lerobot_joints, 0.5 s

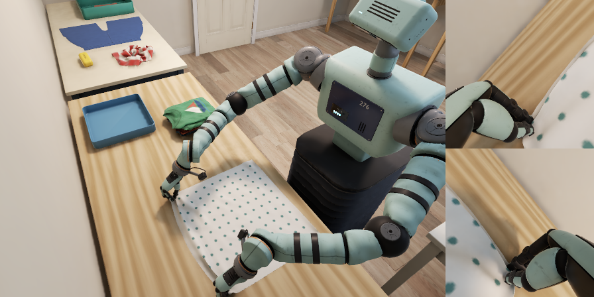R joints 54 34 -42 64 52 -65 55, 654 -218 13, 0 0 -100, 100 -1 0, 0, tips 13 31 105, 19 41 105, 5 40 105. L joints 68 33 -68 60 59 -58 69, 660 153 14, 0 0 -100, -100 0 0, 0, tips 12 -32 105, 19 -39 104, 3 -40 105. Torso joints 254. Base. Camera 827 392 851, -39 -61 -69, -85 53 1
{"right_j1.pos": 54.1, "right_j2.pos": 34.0, "right_j3.pos": -42.2, "right_j4.pos": 64.2, "right_j5.pos": 51.5, "right_j6.pos": -65.4, "right_j7.pos": 54.7, "right_grip.pos": 0, "right_thumb_x.pos": 12.6, "right_thumb_y.pos": 31.1, "right_thumb_z.pos": 105.2, "right_index_x.pos": 18.9, "right_index_y.pos": 41.0, "right_index_z.pos": 105.2, "right_middle_x.pos": 5.3, "right_middle_y.pos": 40.0, "right_middle_z.pos": 105.3, "left_j1.pos": 68.1, "left_j2.pos": 32.8, "left_j3.pos": -68.3, "left_j4.pos": 59.7, "left_j5.pos": 58.9, "left_j6.pos": -58.4, "left_j7.pos": 69.2, "left_grip.pos": 0, "left_thumb_x.pos": 12.0, "left_thumb_y.pos": -31.8, "left_thumb_z.pos": 105.2, "left_index_x.pos": 19.2, "left_index_y.pos": -39.0, "left_index_z.pos": 104.5, "left_middle_x.pos": 2.5, "left_middle_y.pos": -39.7, "left_middle_z.pos": 105.2, "t1.pos": 254.3, "forward.pos": 0.0, "left.pos": 0.0, "turn_left.pos": 0.0}

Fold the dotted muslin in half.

{"right_j1.pos": 52.8, "right_j2.pos": 35.2, "right_j3.pos": -41.8, "right_j4.pos": 67.8, "right_j5.pos": 50.5, "right_j6.pos": -66.2, "right_j7.pos": 56.7, "right_grip.pos": 0, "right_thumb_x.pos": 15.3, "right_thumb_y.pos": 54.4, "right_thumb_z.pos": 95.4, "right_index_x.pos": 16.1, "right_index_y.pos": 26.8, "right_index_z.pos": 98.4, "right_middle_x.pos": 4.4, "right_middle_y.pos": 33.1, "right_middle_z.pos": 101.6, "left_j1.pos": 67.5, "left_j2.pos": 34.5, "left_j3.pos": -68.1, "left_j4.pos": 63.4, "left_j5.pos": 57.3, "left_j6.pos": -59.5, "left_j7.pos": 71.9, "left_grip.pos": 0, "left_thumb_x.pos": 14.9, "left_thumb_y.pos": -54.3, "left_thumb_z.pos": 95.9, "left_index_x.pos": 15.6, "left_index_y.pos": -27.4, "left_index_z.pos": 99.0, "left_middle_x.pos": 4.0, "left_middle_y.pos": -32.9, "left_middle_z.pos": 101.6, "t1.pos": 254.0, "forward.pos": 0.0, "left.pos": 0.0, "turn_left.pos": 0.0}
